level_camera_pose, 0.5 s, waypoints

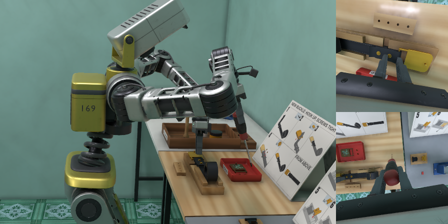R 256 425 1542, 35 94 5, 27 -5 -96, 28. L 164 656 1856, 3 97 -24, -7 25 97, 22. Base. Camera 1528, 2 26 97, 100 -6 0
R564606636535594505527495404028 L541664714503597476493525597022 B500500500

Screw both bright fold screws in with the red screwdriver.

R553604665522597506552493415018 L540664718506588453434539564022
